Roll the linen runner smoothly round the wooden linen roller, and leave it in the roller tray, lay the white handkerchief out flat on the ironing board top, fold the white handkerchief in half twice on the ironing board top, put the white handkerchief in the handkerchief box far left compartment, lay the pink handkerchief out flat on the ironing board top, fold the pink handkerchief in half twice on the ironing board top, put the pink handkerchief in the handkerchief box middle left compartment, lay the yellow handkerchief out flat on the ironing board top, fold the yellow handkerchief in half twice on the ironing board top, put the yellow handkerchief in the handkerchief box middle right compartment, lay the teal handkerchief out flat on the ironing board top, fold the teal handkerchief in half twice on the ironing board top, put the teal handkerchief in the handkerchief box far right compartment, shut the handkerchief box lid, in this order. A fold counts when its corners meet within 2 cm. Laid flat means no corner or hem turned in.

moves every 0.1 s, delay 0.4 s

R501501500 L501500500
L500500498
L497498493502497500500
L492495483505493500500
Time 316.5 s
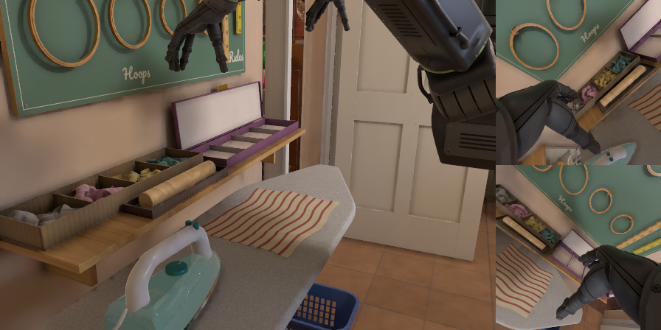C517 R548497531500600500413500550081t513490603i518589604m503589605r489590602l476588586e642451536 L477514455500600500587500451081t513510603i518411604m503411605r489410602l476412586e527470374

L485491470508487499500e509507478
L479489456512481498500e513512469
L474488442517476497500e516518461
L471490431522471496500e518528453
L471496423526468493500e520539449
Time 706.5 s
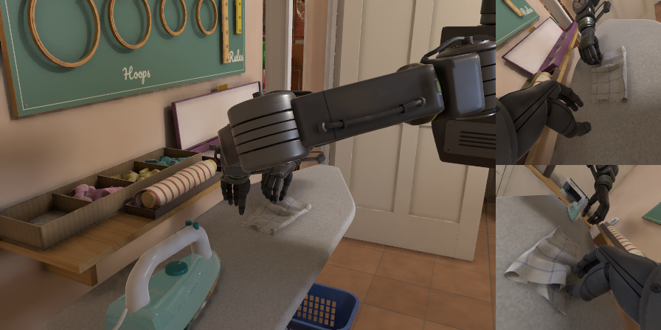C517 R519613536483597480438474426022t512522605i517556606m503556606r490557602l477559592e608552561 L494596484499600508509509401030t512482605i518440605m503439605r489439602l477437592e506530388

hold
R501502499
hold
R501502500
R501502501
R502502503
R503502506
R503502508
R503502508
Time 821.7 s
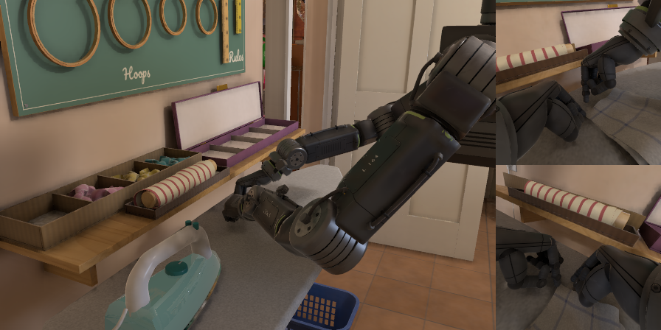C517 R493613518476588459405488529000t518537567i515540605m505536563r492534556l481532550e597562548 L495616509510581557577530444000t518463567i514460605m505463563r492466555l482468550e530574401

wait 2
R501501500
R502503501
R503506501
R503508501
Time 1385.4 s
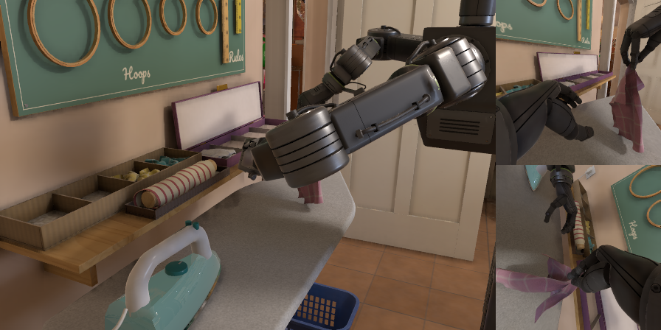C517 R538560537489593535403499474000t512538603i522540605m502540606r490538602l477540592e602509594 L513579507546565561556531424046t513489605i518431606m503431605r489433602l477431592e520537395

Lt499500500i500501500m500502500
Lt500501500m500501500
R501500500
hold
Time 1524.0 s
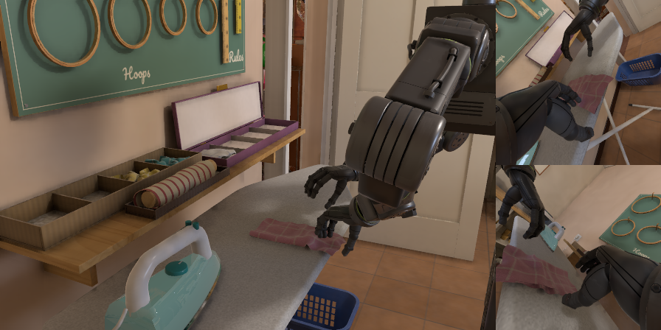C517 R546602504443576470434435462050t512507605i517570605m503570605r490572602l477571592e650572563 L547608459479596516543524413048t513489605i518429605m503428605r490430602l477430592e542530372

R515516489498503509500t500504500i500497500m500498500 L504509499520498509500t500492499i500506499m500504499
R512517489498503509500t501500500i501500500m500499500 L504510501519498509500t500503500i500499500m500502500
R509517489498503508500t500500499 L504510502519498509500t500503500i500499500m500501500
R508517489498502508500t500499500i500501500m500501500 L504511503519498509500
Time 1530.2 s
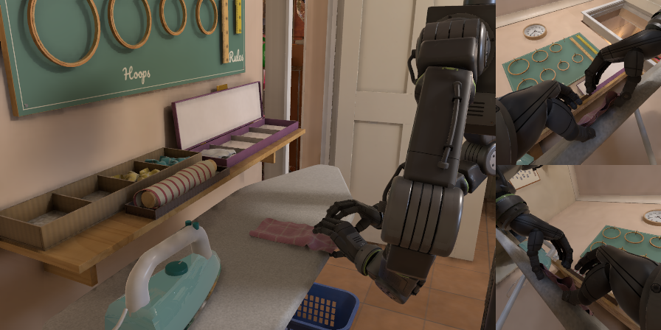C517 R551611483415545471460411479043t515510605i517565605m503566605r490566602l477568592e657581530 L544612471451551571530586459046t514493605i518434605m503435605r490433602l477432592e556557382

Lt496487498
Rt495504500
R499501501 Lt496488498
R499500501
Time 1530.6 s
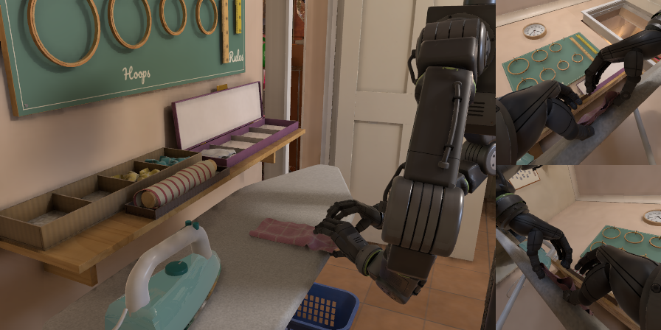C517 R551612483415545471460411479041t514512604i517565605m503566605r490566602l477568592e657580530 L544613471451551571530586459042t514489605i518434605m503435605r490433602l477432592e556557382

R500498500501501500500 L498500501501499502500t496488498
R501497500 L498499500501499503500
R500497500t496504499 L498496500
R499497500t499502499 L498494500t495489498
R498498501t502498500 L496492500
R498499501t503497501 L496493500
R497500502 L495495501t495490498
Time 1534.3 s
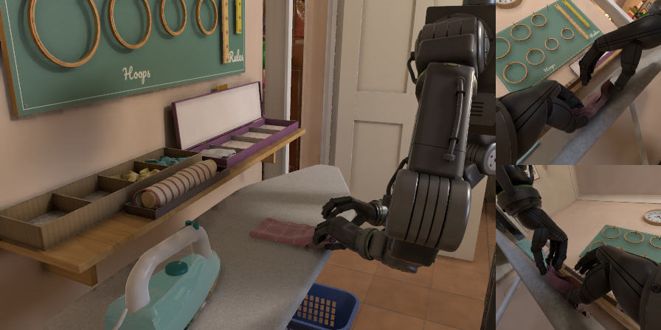C517 R549610485415545472460411479040t512513605i517565605m503566605r490566602l477568592e656581530 L543614471454572552549569447007t513471604i518452605m503451605r490453602l477451592e556554379

Lt502486494m500504499r500501500
Lt502486494i500509497l500501500
Lt502485494i500510497r500502500
L500501500m501504498l500502500
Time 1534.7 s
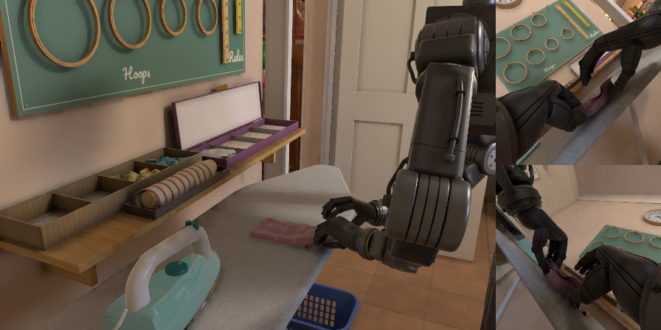C517 R549610485415545472460411479040t512513605i517565605m503566605r490566602l477568592e656581530 L543614471454572552549569447000t513465603i517454604m503453604r490456602l477454592e556554379

Lt502484493i500511496m501505498
Lr500501500l500502500
Lr500501500
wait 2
R500502500501501496500t501501500i500499500m500499500r500499500l500499500 L500499500499500499500
R499502501501502492500t501502500i500498500m500498500r500498500 L500497500498499497500t501483493
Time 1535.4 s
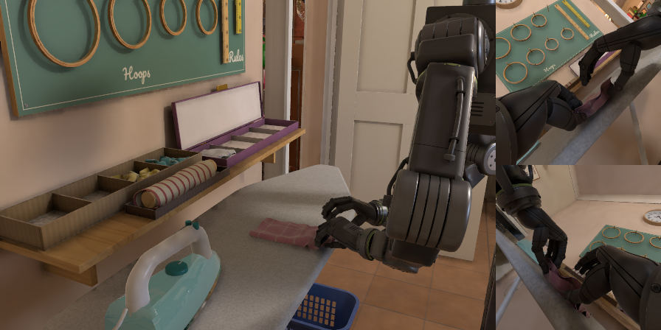C517 R549610485415545472460411479040t512513605i517565605m503566605r490566602l477568592e656581530 L543614471454572552549569447000t514465603i518454605m504454605r490458602l477457592e557554378

R499502501502503489500t501507499i500497500r500494500l500494500 L499495500498499496500
R498502501502503488500t500502500i500498500m500498500r500498500l500499500 L499494501498499495500
R499502501502503488500t500505499i500498500r500494500l500495500 L499494501498499495500m500506498r500501500
R498502501501504487500t500509498i500495499m500496499l500495500 L499495501497499495500i498512495
R498502500501504487500t500501500i500499500m500499500r500498500l500497500 L499495501497499495500l500501500
R498502500501504487500t500505499i500497499m500498499r500497500l500497500 L499495501497499495500r500501500
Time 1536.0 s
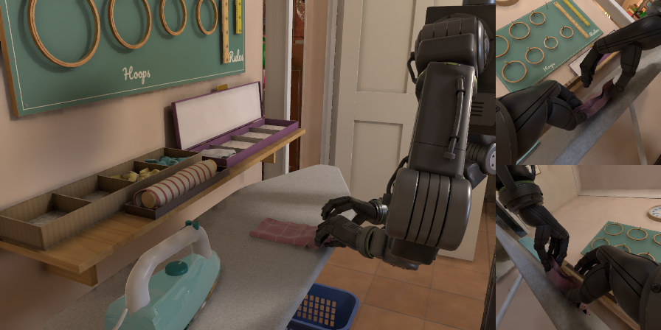C517 R548610485418552475453415478034t513517605i517563605m503564605r490563602l477564592e658580529 L543613471456574550551567446000t514465603i518454605m504454605r490459602l477457592e556552378

R498502500502503487500t500496501i500500501m500499501r500502500l500502500 L499495500497499495500t502483492
R498502500502503488500t500502500i500499500m500499500r500498500l500498500 L499495500498499495500
R498502500502503488500t500497501r500501500l500501500 L499495499498499495500
R498503500502504488500t500504500i500498500m500499500r500496500l500496500 L499495500498499495500
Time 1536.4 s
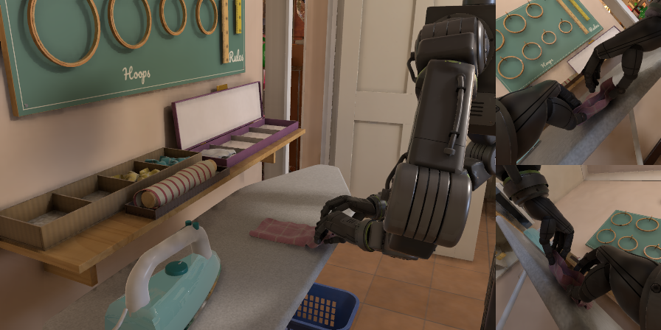C517 R548611485424561478442421479025t513523604i517560605m503561605r490559602l477560592e660580526 L543611471459577548555563445000t513465603i516453605m503454605r490459602l477458592e555551377

R498502500501503491500t500498500i500499500m500498500r500501500l500501500
hold
R500501501
Ri500501500
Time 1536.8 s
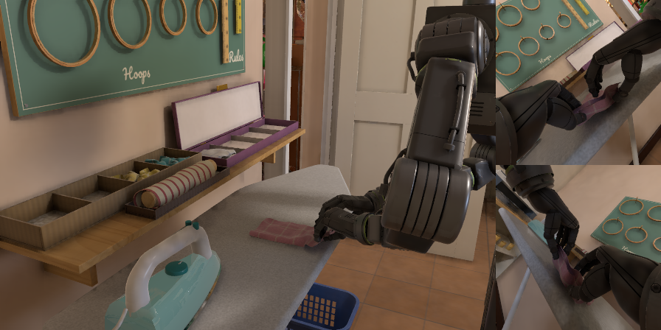C517 R547612485432571481432430480025t513522604i517559605m503560605r490558602l477560592e661579521 L542610471462581545559559444000t513465603i516453605m503455605r489460602l477458592e554549376

hold
hold
hold
hold
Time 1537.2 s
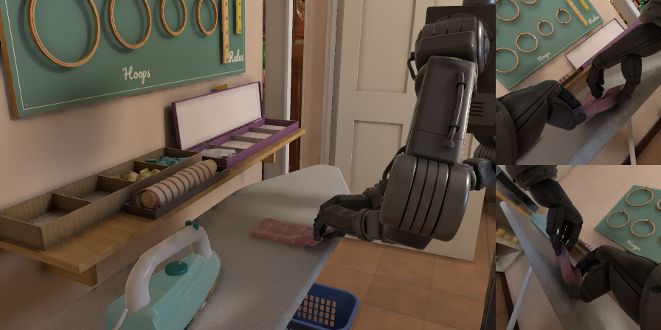C517 R547613485438576484426436481025t513520604i517558605m503559605r490559602l477560592e661579518 L542609471465583544561556444000t513465603i516453605m503455605r489460602l477458592e553548376

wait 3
R501503501t500504500i500496500m500496500r500496500l500496500
R502504501r500495500l500495500
R504504502t500504500i500496500m500495500r500495500l500495500
R504504502t500503500i500496500m500495500r500495500l500494500
R505503502t500503500i500496500m500495500r500495500l500494500 L500501500
R504503502t500503500i500496500m500495500r500495500l500494500
R504503502t500503500i500496500m500495500r500495500l501494500
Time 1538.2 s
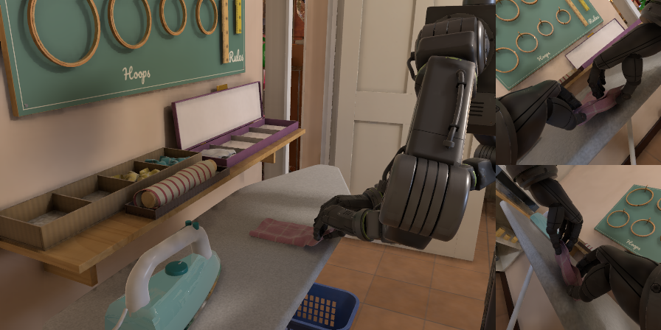C517 R547613485438577484426436481021t513522604i517556605m503556605r490556602l477557592e662579518 L542609471465583544561556444000t513465603i516453605m503455605r489460602l477458592e553548376

Rt499504500i500496500m500495500r500495500l501494500
Ri500495500m500495500r500495500l500494499 L500501501
Rt500504500i500495500m500495500r500494500l500494499
Rt500504500i500495500m500495500r500494500l500495500
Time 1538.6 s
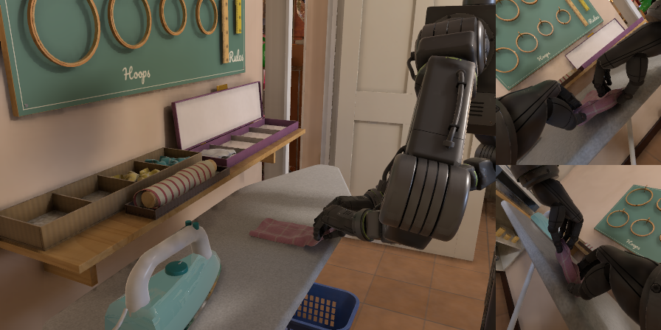C517 R549614486438576484426436481012t513526604i517552605m503550605r490550602l476550592e662579518 L542609471465583544561556444000t513465603i516453605m503455605r489460602l477458592e553548376

Rt500504500i500495500m500495500r500494500
Rt500504500i500494499m500495500
Rt500506500i500493498
Rt500508500
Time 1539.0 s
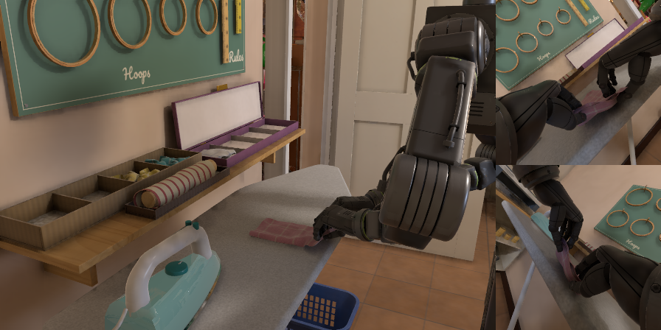C517 R549614486438576484426436481003t513530604i517547605m503544605r490544603l477543592e663578519 L542609471465583544561556444000t513465603i516453605m503455605r489460602l477458592e553548376

Rt500509497m500496498
Rt501518493i499490496m501493496
Rt502526489i498485494m501491495
Rt502526488
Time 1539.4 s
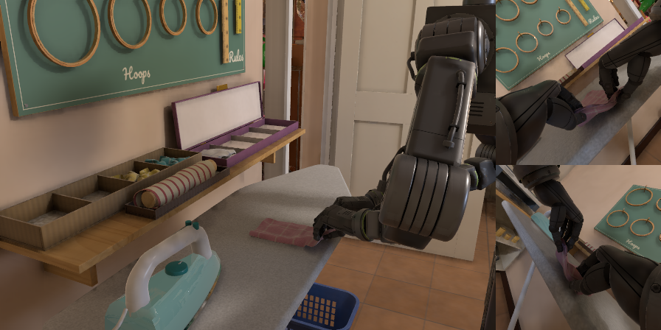C517 R549614486438576484426436481000t513530606i518543606m503541607r490538603l477540592e663578519 L542609471465583544561556444000t513465603i516453605m503455605r489460602l477458592e553548376

Rt501525489
hold
R499497501500501498500 L499500500499500499500
R498492501498502496500 L498499500499500497500
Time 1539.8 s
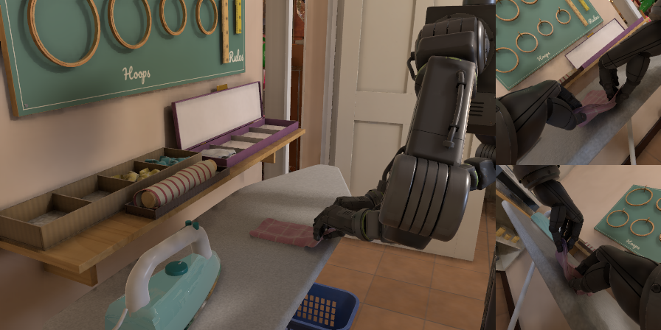C517 R549614486438576484426436481000t514532606i519543606m503539606r490538603l477540592e663578519 L542609471465583544561556444000t513465603i516453605m503455605r489460602l477458592e553548376

R496487502497503494500 L496498501500500495500
R494486503496503493500 L495497502500500494500
R492485504496504493500 L493496503500500494500
R492485505496504493500 L491496503500500494500
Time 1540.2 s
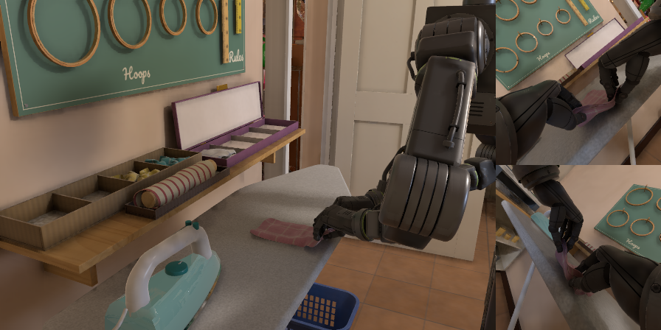C517 R549613486439577484425437482000t514533605i519543606m502537605r490538603l477540592e663578518 L542609471465583544561555443000t513465603i516453605m503455605r489460602l477458592e553548376

R491485506496504492500 L489494504499501492500
R489485507494504491500 L488492505499502490500
R486486509493504489500 L486489507498502488500
R484487510492504488500 L484487510498502488500
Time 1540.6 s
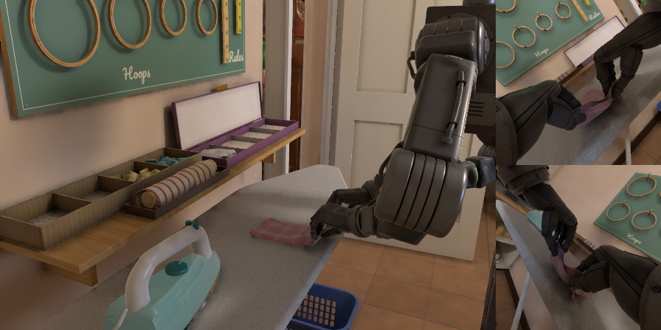C517 R547609487443581483420441486000t514533605i519543606m502537605r490538603l477540592e663578515 L540608471470585544564552443000t513465603i516453605m503455605r489460602l477458592e552546375

R483489510492504488500 L483488511498502487500
R483491510492504488500e474507500 L483489511498502487500
R482493510492503489500e472509509 L482491511498502487500
R482495510492503489500e470510517 L481493510498503487500
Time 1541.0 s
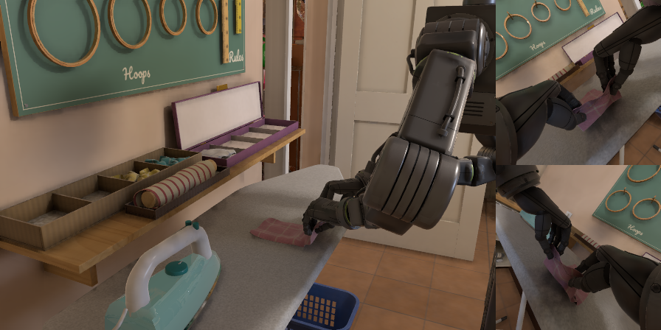C517 R544605489451585480414449493000t514533605i519543606m502537605r490538603l477540592e660579511 L537605473480588543568544442000t513465603i516453605m503455605r489460602l477458592e549543375

R481497511492503489500e468509522 L481495510498503488500
R481497511492502489500e467508525 L480497510498504488500
R480497512492502489500e466506527 L480498510498504488500
R481498512492502489500e466505529 L480499511498504487500
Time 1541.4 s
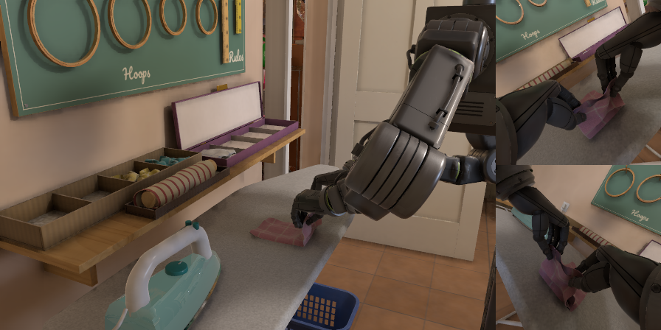C517 R539602492461588474409460500000t514533605i519543606m502537605r490538603l477540592e652581510 L531602476493591541572533439000t513465603i516453605m503455605r489460602l477458592e544539376

R481500512492502489500e467503528 L481500511498503488500
R482502511493501490500e468501527 L481501510498503489500
R483504511494500490500e469499527 L481503510498503490500
R484506511495499490500e469497530 L482505509498503491500
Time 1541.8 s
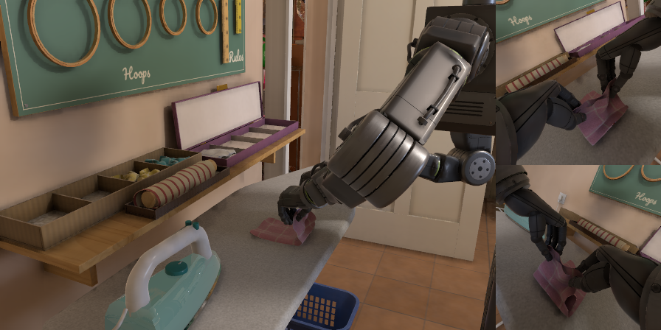C517 R532601495472590466404472506000t514533605i519543606m502537605r490538603l477540592e640584520 L525601479508592539573520435000t513465603i516453605m503455605r489460602l477458592e537536378

R484508511495499490500e469496533 L483508510497503491500
R483510512494499490500e469494534 L484511511497504492500
R486509510495499492500e475494528 L487510509498503493500
Re484495518
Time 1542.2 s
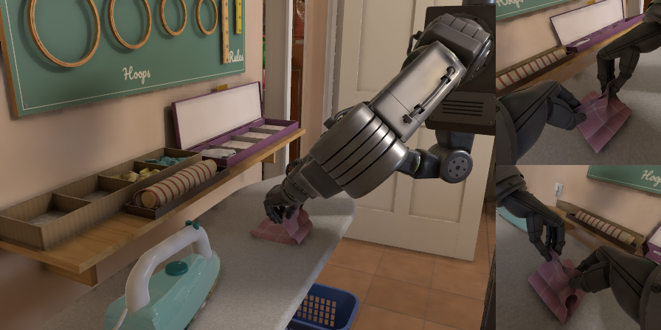C517 R528602498480590461402482509000t514533605i519543606m502537605r490538603l477540592e632584526 L520601482519591536573512433000t513465603i516453605m503455605r490460602l477458592e534535381

hold
R500501501
hold
hold
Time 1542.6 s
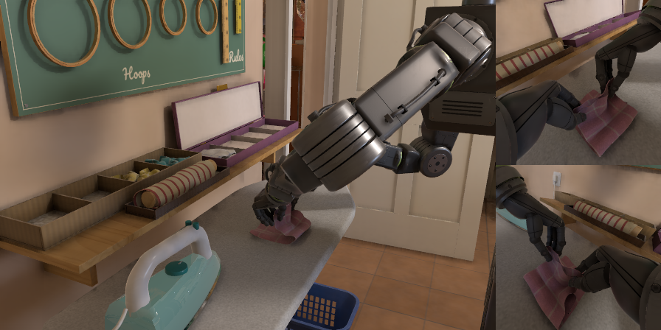C517 R523604501490589456401492508000t514533605i519543606m502537605r490538603l477540592e623582535 L515604485528590533571504430000t513465603i516453605m503455605r490460602l477458592e529534386

hold
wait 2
R502501500
hold
R502501500
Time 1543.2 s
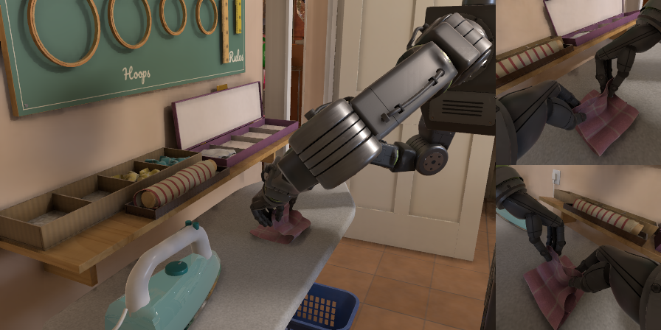C517 R522605501491589455401494508000t514533605i519543606m502537605r490538603l477540592e621582538 L515604485529590533571503430000t513465603i516453605m503455605r490460602l477458592e528534387

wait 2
R498503501500500499500 L498502502499500500500
R494505503500500498500e490497507 L494504503497501499500
R491508504501500497500e486495511 L490506505
R489509505501500496500e484494513 L489508505496501499500
R490510505501501496500e484493512 L489508505496501499500
R490509505501501496500e484493511 L490508504496501498500
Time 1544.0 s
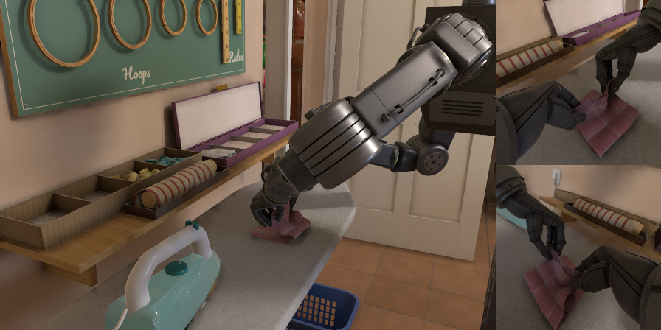C517 R522605501491589455400494508000t514533605i519543606m502537605r490538603l477540592e621582538 L515605485529590533571502430000t513465603i516453605m503455605r490460602l477458592e527534387

R491509504501500496500e484493511 L490509504497501498500
R491510504501500496500e484493510 L490510504497500499500
R491511504501500496500e485494507 L491512504497500499500
R492510505501500496500 L493512504496500500500
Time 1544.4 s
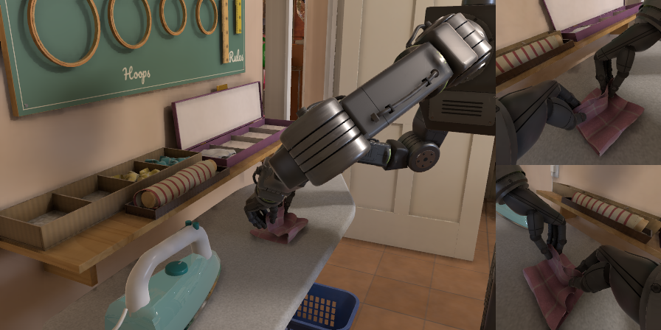C517 R519608502495590456400498508000t514533605i519543606m502537605r490538603l477540592e617580541 L511607487531591529571498429000t513465603i516453605m503455605r490460602l477458592e525534391

R495508503 L496509502
L498506501498500500500
hold
hold
